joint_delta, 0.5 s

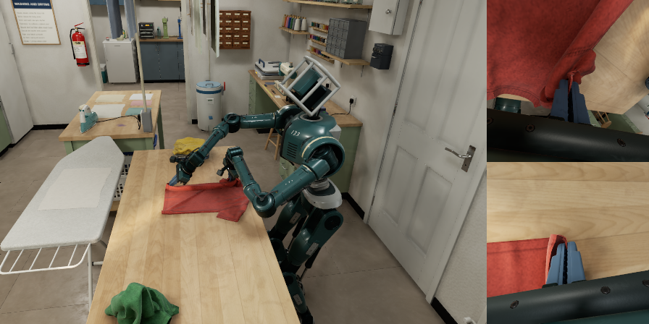R joints 90 8 -113 60 56 -65 61, 684 -107 925, 61 -27 -75, 0 -94 34, 2. L joints 58 17 -64 107 69 -84 101, 389 -68 955, 0 -48 -88, 38 -81 44, 3. Torso joints 413. Base. Camera 611 1366 1790, -17 -87 -46, -98 18 2

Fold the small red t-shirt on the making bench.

R472435466430471466485498 L428560509512485576518498 T502 B500500500
